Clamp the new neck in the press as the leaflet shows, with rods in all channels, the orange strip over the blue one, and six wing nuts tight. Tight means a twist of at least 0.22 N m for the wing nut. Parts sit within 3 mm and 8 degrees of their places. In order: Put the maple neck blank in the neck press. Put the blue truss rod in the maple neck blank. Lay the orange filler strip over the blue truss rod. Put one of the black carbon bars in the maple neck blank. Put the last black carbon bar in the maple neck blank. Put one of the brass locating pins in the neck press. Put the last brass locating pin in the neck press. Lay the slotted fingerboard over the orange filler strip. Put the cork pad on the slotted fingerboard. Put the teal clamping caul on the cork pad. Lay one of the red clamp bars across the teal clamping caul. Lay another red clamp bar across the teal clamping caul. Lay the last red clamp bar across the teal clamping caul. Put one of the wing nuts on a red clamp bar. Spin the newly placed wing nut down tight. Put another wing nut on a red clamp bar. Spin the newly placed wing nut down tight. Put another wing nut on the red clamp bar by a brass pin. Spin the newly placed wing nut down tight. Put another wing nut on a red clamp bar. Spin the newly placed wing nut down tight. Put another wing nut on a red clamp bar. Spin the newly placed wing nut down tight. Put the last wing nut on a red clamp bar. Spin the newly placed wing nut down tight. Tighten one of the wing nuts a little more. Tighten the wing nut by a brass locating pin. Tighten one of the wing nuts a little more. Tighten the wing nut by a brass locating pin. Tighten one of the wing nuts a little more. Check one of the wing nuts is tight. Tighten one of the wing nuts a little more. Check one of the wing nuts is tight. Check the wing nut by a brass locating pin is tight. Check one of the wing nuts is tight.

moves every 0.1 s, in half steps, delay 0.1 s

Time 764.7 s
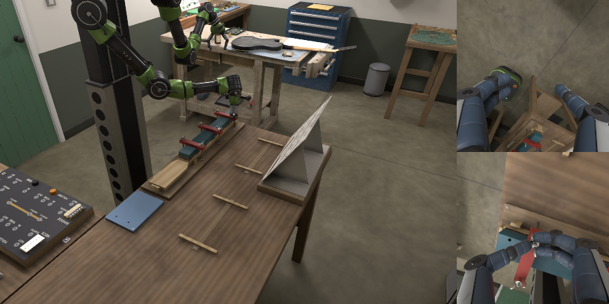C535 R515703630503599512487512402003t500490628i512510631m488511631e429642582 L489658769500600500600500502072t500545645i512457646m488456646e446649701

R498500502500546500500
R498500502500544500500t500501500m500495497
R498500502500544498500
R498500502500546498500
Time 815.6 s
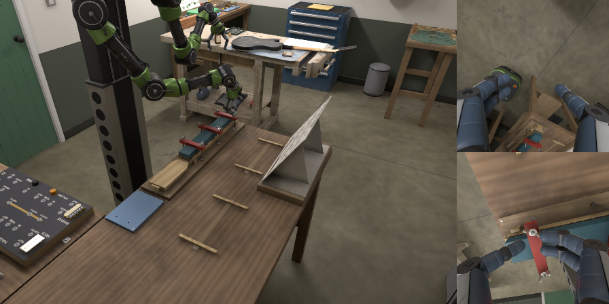C535 R513699631500600500443500418020t500481629i512518631m488518631e423645584 L489658769500600500600500502072t500545645i512457646m488456646e446649701

R469494511500452500500
R464496514500452500500
R459496517500452500500
R455496518500452500500
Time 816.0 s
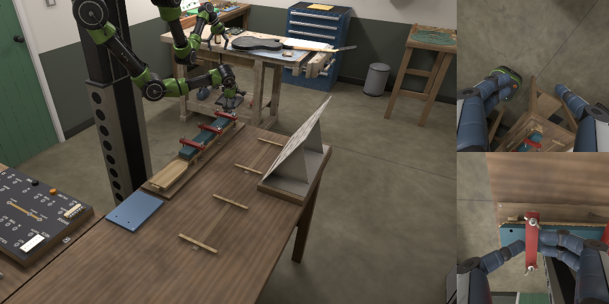C535 R509698633501600499467500405020t500481629i512518631m488518631e422645584 L489658769500600500600500502072t500545645i512457646m488456646e446649701

R454496520500452500500
R454498520502452502500
R452500522502452502500
R452500522500452502500
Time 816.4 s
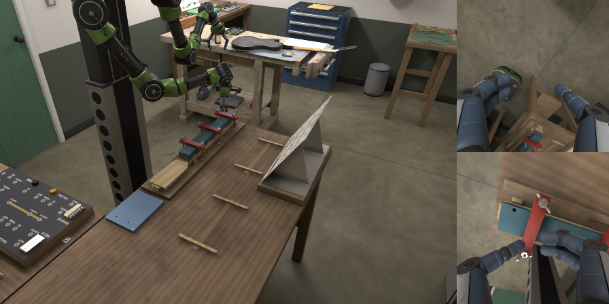C535 R502698636501600500495500400020t500481629i512518631m488518631e421646584 L489658769500600500600500502072t500545645i512457646m488456646e446649701

R452502520500452500500
R458502515500452500500
R462504512500454500500
R469504511500454500500
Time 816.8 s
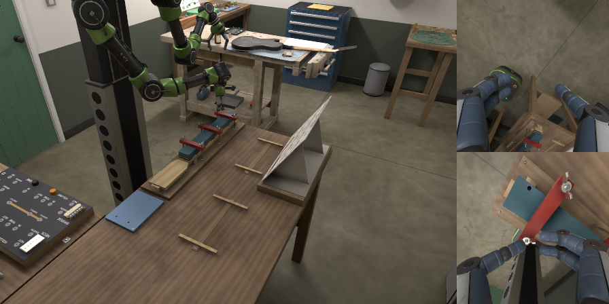C535 R494698639501600500523500403020t500481629i512518631m488518631e420647585 L489658769500600500600500502072t500545645i512457646m488456646e446649701

R477504509500452502500
R485506505500454502500
R489504502502468502500
hold
